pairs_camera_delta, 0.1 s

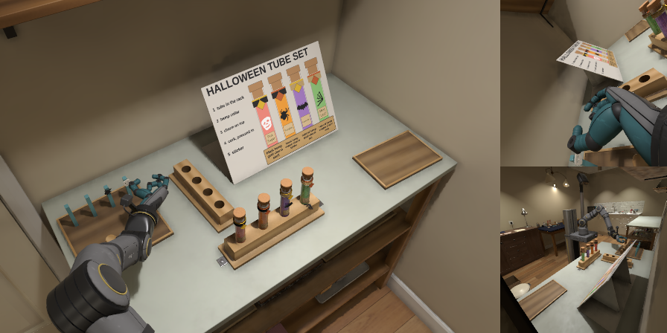R -266 27 1057, -56 -58 59, 81 -24 53, 19, tips 14 17 90, 14 62 92, 5 36 62. Base. Camera 960, 0 -67 -74

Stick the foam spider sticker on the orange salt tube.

position x=-71 y=+28 z=+30 rotation rx=+0.5 ry=+0.8 rz=-0.7 grip=-1 thumb thumb_x=+0 thumb_y=+0 thumb_z=+1 index index_x=+0 index_y=+0 index_z=+0 middle middle_x=+0 middle_y=+0 middle_z=-1 | base forward=+0 left=+0 turn_left=+0.0
